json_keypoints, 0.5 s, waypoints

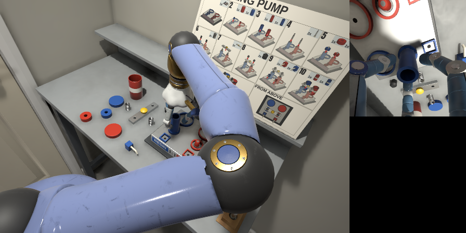R 501 -24 103, 0 0 -100, -54 84 0, 43, tips 0 -30 146, 26 15 146, -26 15 146. Base. Camera 105 -231 589, 61 32 -73, 54 -84 8
{"arm": {"points": [501.8, -23.8, 222.8, 518.4, -50.7, 102.8, 484.0, 2.6, 102.8], "thumb": [0.0, -29.6, 146.5], "index": [26.0, 14.7, 146.3], "middle": [-25.6, 15.1, 146.2]}, "base": [0.0, 0.0, 0.000]}

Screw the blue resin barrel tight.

{"arm": {"points": [501.3, -24.7, 223.2, 525.1, -45.4, 103.1, 476.6, -4.4, 103.3], "index": [25.7, 14.4, 146.2], "middle": [-25.2, 14.9, 146.1]}}
